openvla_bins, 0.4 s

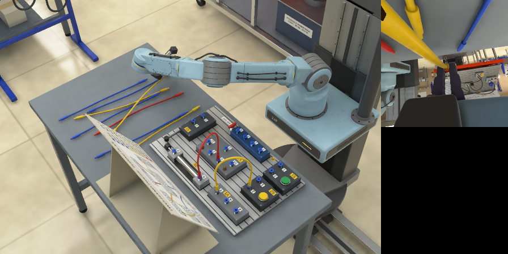R -83 -225 2022, 49 14 86, -72 -49 49, 9. Base. Camera 1398, -5 -67 -74

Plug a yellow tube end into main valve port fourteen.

117 96 73 106 105 143 0 128 128 128
